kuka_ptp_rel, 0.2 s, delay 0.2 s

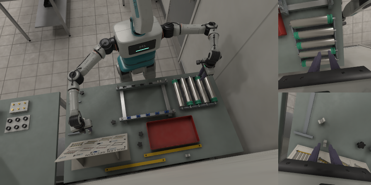R joints 79 60 -76 54 -97 91 -5, 517 -551 918, 0 0 -100, 2 100 0, 36. L joints 100 73 -89 104 96 -100 -67, 420 391 1018, 0 0 -100, -99 16 0, 30. Torso joints 380. Base. Camera 900 -272 2127, -41 13 -90, 32 95 -1

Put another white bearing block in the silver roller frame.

R: PTP_REL {A1 -2.14, A2 -0.61, A3 -0.20, A4 -0.78, A5 0.23, A6 -2.40, A7 -0.17}
